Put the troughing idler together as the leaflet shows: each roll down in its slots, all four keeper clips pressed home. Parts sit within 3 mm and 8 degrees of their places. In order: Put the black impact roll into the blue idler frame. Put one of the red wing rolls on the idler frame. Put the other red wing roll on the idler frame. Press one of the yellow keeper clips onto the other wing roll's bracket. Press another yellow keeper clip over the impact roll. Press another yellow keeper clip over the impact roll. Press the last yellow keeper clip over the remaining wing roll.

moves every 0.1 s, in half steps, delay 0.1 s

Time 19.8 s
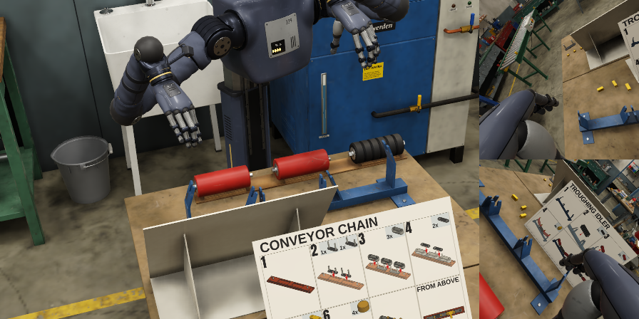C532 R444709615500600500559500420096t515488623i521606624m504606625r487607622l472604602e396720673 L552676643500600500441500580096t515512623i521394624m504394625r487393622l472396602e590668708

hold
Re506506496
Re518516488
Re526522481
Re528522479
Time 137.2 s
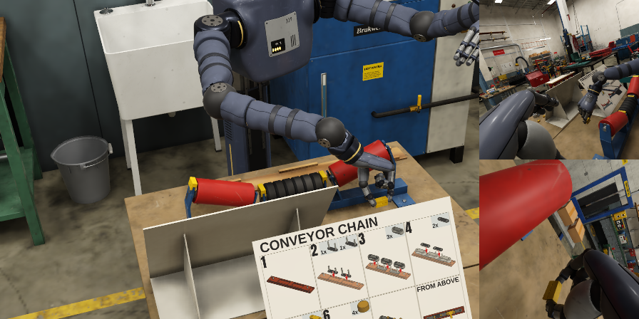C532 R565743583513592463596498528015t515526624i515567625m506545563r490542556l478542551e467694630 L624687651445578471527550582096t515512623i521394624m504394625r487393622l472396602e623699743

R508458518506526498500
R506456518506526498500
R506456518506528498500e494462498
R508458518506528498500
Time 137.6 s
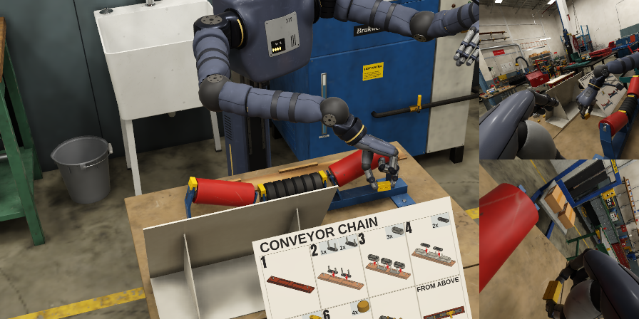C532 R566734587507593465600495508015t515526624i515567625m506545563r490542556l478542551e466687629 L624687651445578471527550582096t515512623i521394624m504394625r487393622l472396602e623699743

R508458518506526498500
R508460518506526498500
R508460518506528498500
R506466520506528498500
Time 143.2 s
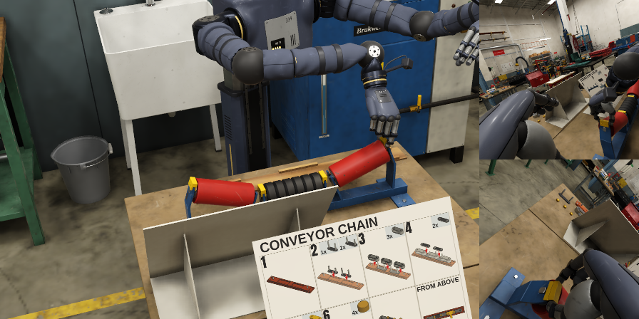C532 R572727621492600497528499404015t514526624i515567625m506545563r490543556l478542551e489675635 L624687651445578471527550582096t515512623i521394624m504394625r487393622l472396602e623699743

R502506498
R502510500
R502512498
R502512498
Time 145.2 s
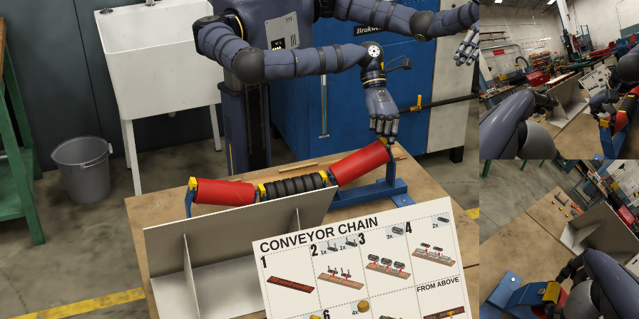C532 R572726620493599492526495404022t514521624i515571625m506545563r490543556l478542551e489675635 L624687651445578471527550582096t515512623i521394624m504394625r487393622l472396602e623699743

Rt501499500i500502500m500498507r501497504l501497503
Rt501500500m500498507r500498506l501498505
Rm500500506r500499505l500499503
Rm500501505l500500502
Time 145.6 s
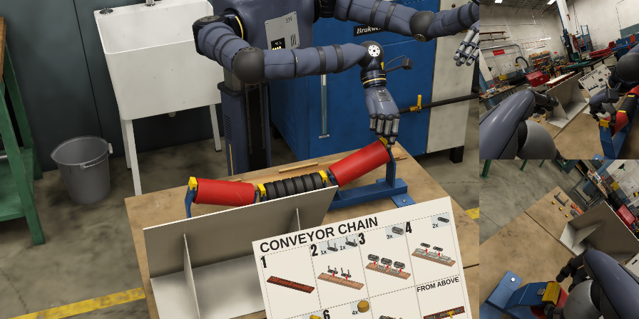C532 R572726620493599492526495404022t515520624i515573625m506543571r490540562l479539556e489675635 L624687651445578471527550582096t515512623i521394624m504394625r487393622l472396602e623699743

Rr500500502l500500502
Rr500500502
Rr500500502
Rl500500502
Rt500504500i499496500
Rt500505500i499495500
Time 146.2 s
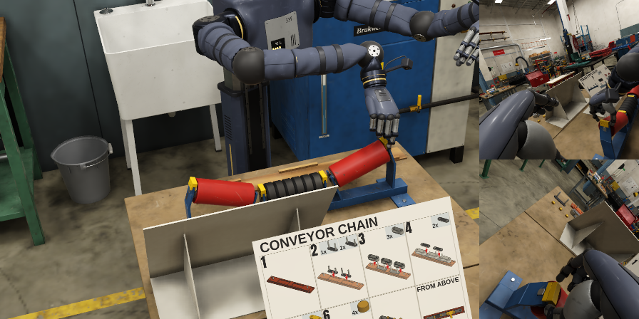C532 R572726620493599492526495404023t515520624i515573625m506544574r490540565l478539559e489675635 L624687651445578471527550582096t515512623i521394624m504394625r487393622l472396602e623699743

Rt500505500i500495500
Rt500504500i500494500
R500498500t500499500i500494500
Rt501504499i501496499
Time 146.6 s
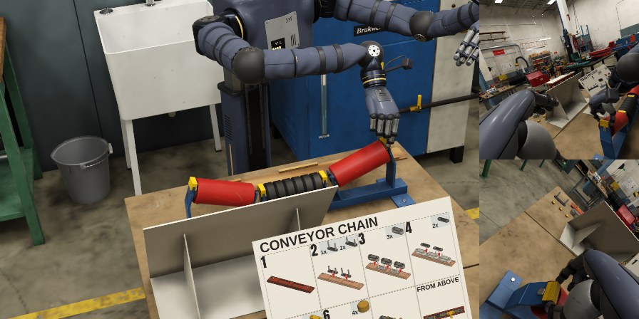C532 R572726620493599492526495404017t515524625i515568626m506544574r490540566l478539559e489675635 L624687651445578471527550582096t515512623i521394624m504394625r487393622l472396602e623699743

Rt501511497i502491497m500500498r500501498l501500498
Rt501519495i502486495m500500497r500500497
Ri502484495m500500497r500500497l501501497
Rt502518496m500500497r500500497
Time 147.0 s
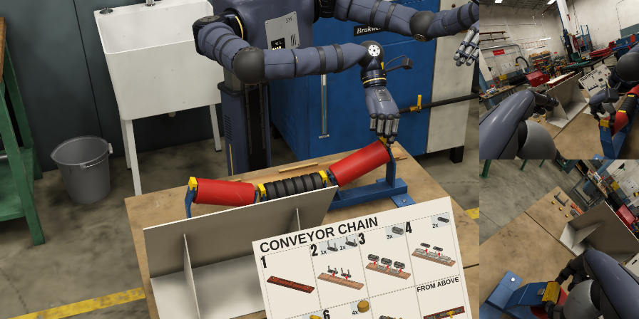C532 R572726620493599492526495404015t515525624i515567625m506544572r490540563l479539557e489675635 L624687651445578471527550582096t515512623i521394624m504394625r487393622l472396602e623699743

Rm500500497r500500497l500500498
Rm500500497r500500497l500500498
Rm500500497l500500498
Rm500500497r500501497l500501498
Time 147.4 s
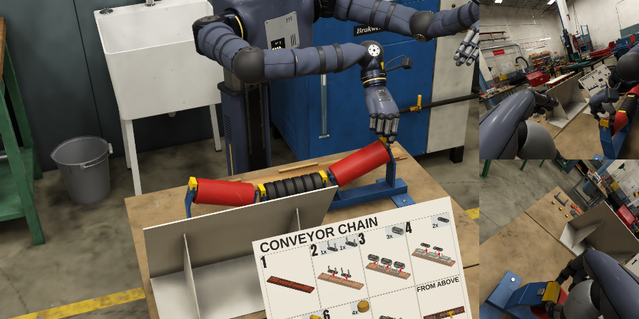C532 R572726620493599492526495404015t515525624i515567625m506544568r490540560l479540555e489675635 L624687651445578471527550582096t515512623i521394624m504394625r487393622l472396602e623699743

R500504500
R502506500m500500497r500501498l500501498
R502508500
R504510500
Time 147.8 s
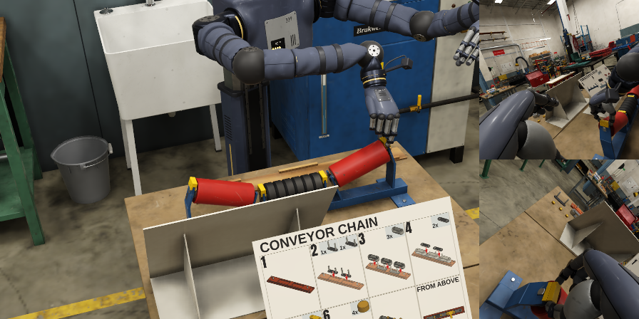C532 R572726621493599492526495404015t515525624i515567625m507544564r490541557l478541552e489675635 L624687651445578471527550582096t515512623i521394624m504394625r487393622l472396602e623699743

R504512500m500501499r500501499l500501499
hold
hold
R504514498t503522493i503481494r500501499
R504516498t504523493i503480494
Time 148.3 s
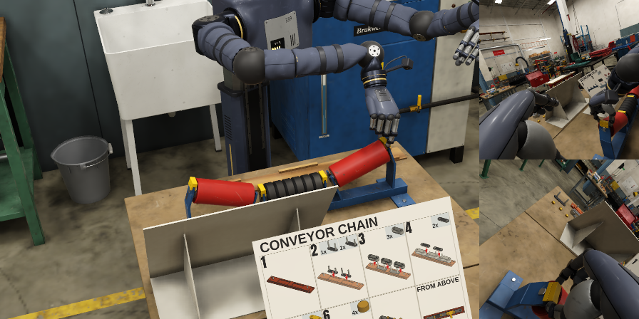C532 R573726621493599492526495404016t514525624i515566625m507545563r490542556l478542551e490676635 L624687652445578471527550582096t515512623i521394624m504394625r487393622l472396602e623699743

R504518498
R504520498
hold
hold
R502512496
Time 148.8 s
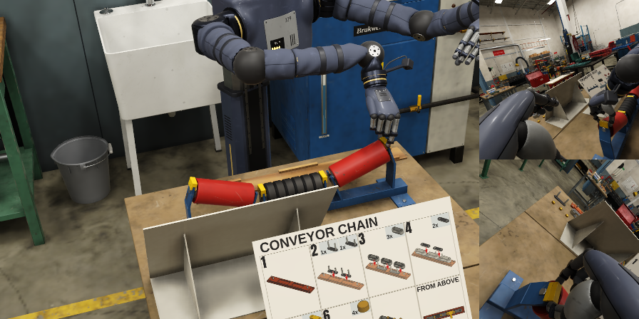C532 R573726621493599492526495404015t513525624i515567625m507545563r490543556l478542551e490676635 L624687652445578471527550582096t515512623i521394624m504394625r487393622l472396602e623699743

R500506496
R500502496
R498498496
R498498496498500498500
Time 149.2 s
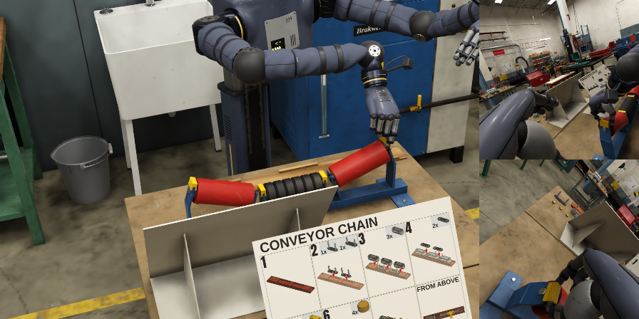C532 R572726621493599493526495404015t515525624i515566625m507545563r490543556l478542551e489675635 L624687651445578471527550582096t515512623i521394624m504394625r487393622l472396602e623699743

hold
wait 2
R500502500
hold
R502504500
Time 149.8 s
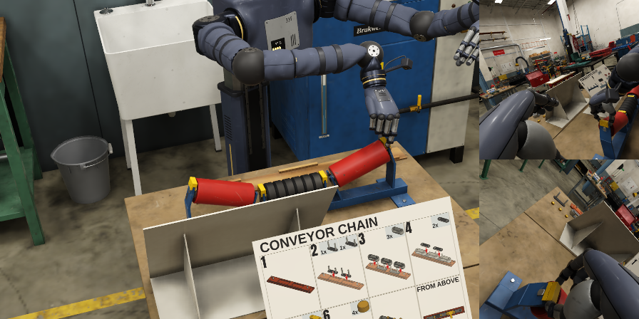C532 R572726620493599492526494404015t516525624i515566625m507545563r490543556l478542551e489676635 L624687651445578471527550582096t515512623i521394624m504394625r487393622l472396602e623699743

R502508500498500500500
hold
R500510500e504496502
hold
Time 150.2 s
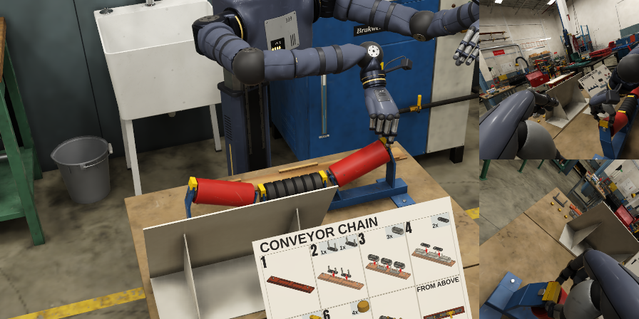C532 R572727620494599491526493404015t515526624i515566625m507545563r490543556l478542551e489675635 L624687651445578471527550582096t515512623i521394624m504394625r487393622l472396602e623699743

R500510498500500500500
hold
hold
R500506498t502522493i504479493
R498500498
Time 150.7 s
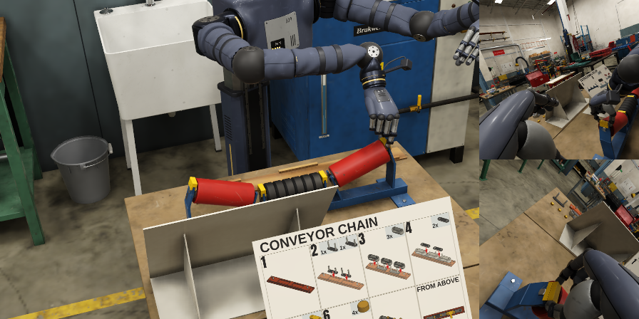C532 R572727621494599491526493404015t516526624i515567625m507545563r490543556l478542551e489675635 L624687652445578471527550582096t515512623i521394624m504394625r487393622l472396602e623699743

R498498498
R498496498
hold
R500496498
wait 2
Rt500511497i501489497
Rt500501500i500499500
Rt500499500i500502500
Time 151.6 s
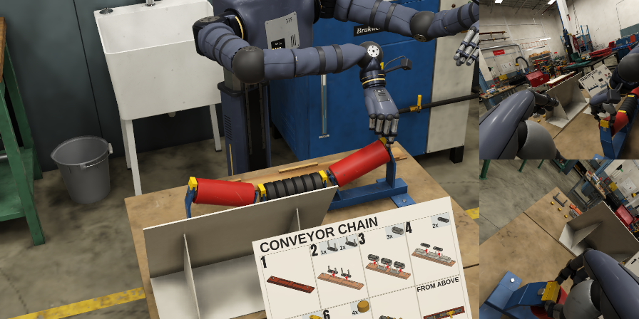C532 R572726620494599491526493404016t516525624i516567625m507545563r490543556l478542551e489675635 L625687651445578471527550582096t515512623i521394624m504394625r487393622l472396602e623699743

Rt500498500i500503500
Rt500497500i500504500
Rt500493500i500508500m500499503r500499502l500499501
Rt499485500i499515500m500499506r500497503l501498505
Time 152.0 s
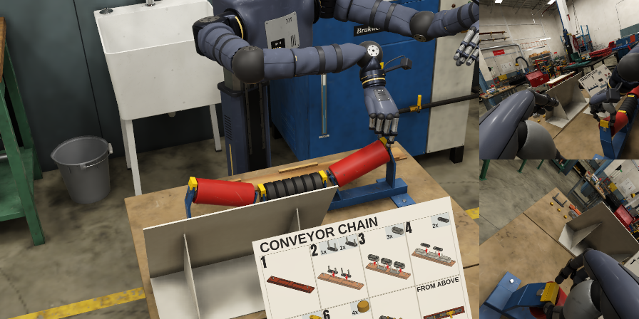C532 R572726620494599491526493404022t516521624i516571626m507545563r490543556l478542551e489674635 L624687651445578471527550582096t515512623i521394624m504394625r487393622l472396602e623699743

Rt499484500i499517500m500500506r500498506l500499503
Rt499489500m500500506r500499504l501498505
Rm500500505l500499504
Rm500500504r500500502
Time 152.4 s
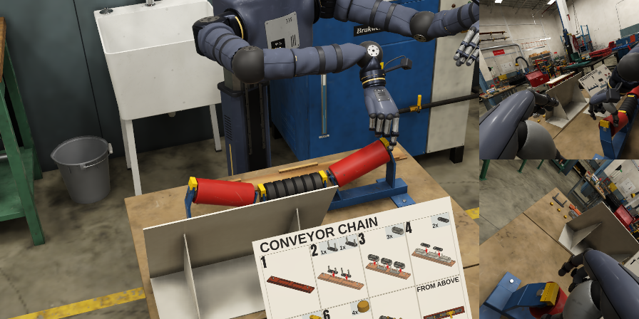C532 R572726620494599491526493404046t515505625i515588626m507544571r490540562l479540556e489674635 L624687651445578471527550582096t515512623i521394624m504394625r487393622l472396602e623699743

Rr500500502l500500502
Rr500500502
Rr500500502l501500501
R498494500m500500501r500500502
R494484500
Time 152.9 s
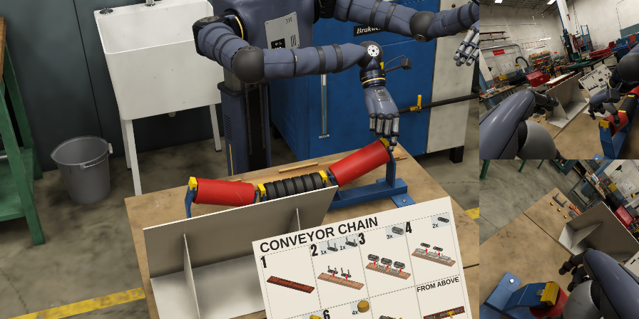C532 R572726620494599491526493404047t515504625i515589626m507544574r490540564l479539559e488674635 L624687651445578471527550582096t515512623i521394624m504394625r487393622l472396602e623699743

R490470498r500500501
R486460496
R480450496
R476442497
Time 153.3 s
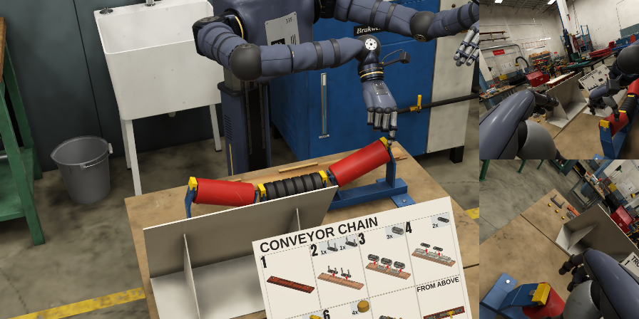C532 R570719620494599491526493404047t515504625i515589626m507544574r490540566l479539559e485671634 L624687651445578471527550582096t515512623i521394624m504394625r487393622l472396602e623699743

R470442507
R462452521e470470497
R459460533
R457466543
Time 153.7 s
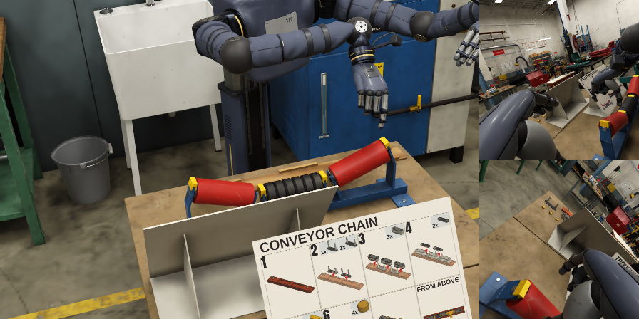C532 R563707622494599491526492404047t515504625i515589626m507544574r490540566l479539559e479665633 L624687651445578471527550582096t515512623i521394624m504394625r487393622l472396602e623699743

R457466547
R459466547e476472503
R461468545e476456509
R463472541e476452513
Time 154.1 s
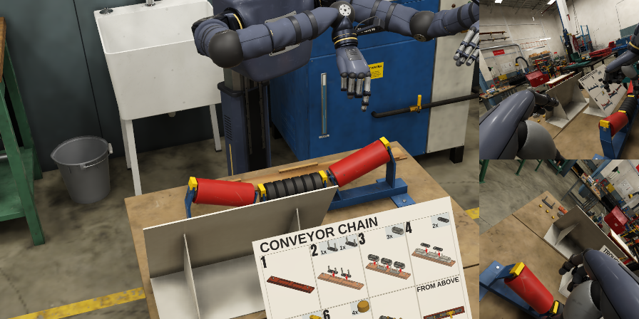C532 R553700633494599490526492404047t515504625i515589626m507544574r490540566l479539559e473658634 L624687651445578471527550582096t515512623i521394624m504394625r487393622l472396602e623699743

R467478535e478454515
R473482529e478458515
R478484521e482464514
R484488514
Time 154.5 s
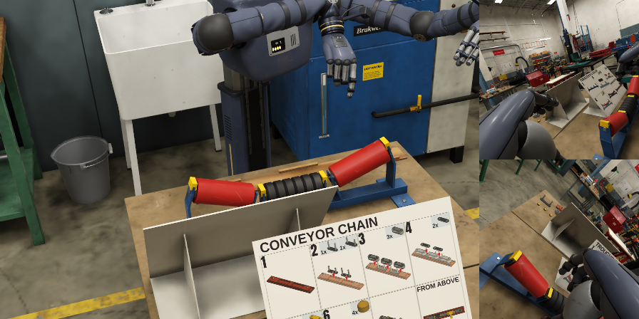C532 R546695640494599491526492404047t515504625i515589626m507544574r490540566l479539559e468649637 L624687651445578471527550582096t515512623i521394624m504394625r487393622l472396602e623699743

R490492508e492482508
hold
hold
hold
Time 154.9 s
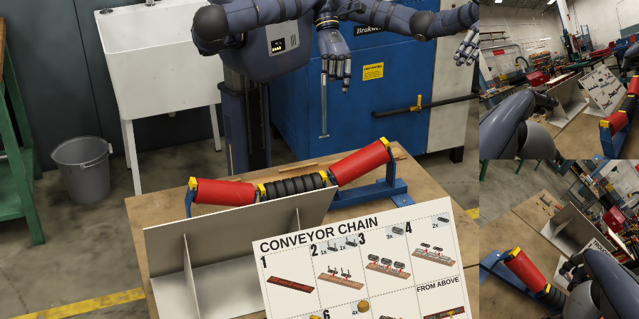C532 R545694641494599491526493404047t515504625i515589626m507544575r490540566l479539559e466647638 L624687651445578471527550582096t515512623i521394624m504394625r487393622l472396602e623699743

hold
hold
hold
hold
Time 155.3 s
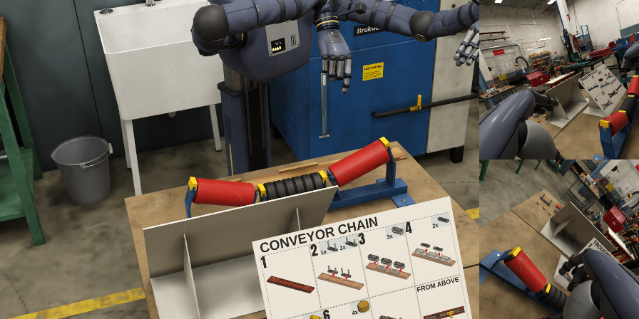C532 R545694641494599491526493404047t515504625i515589626m507544575r490540566l479539559e467647638 L624687651445578471527550582096t515512623i521394624m504394625r487393622l472396602e623699743

hold
hold
hold
